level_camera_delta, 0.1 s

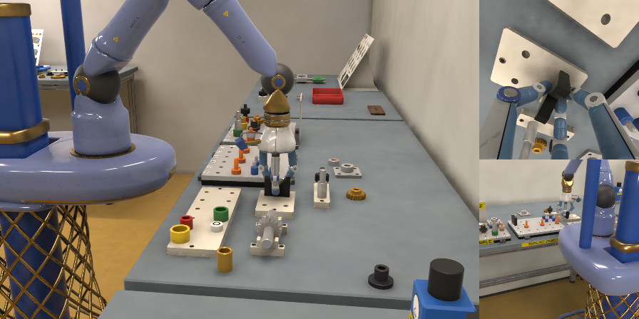R 84 423 1138, 0 100 0, 13 0 99, 9, tips 0 -20 146, 3 7 146, -8 7 143. Base. Camera 446, 0 30 95, 100 1 0

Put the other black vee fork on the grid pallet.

R500496499500500500491t500520490i482483485m515489489 B500500500
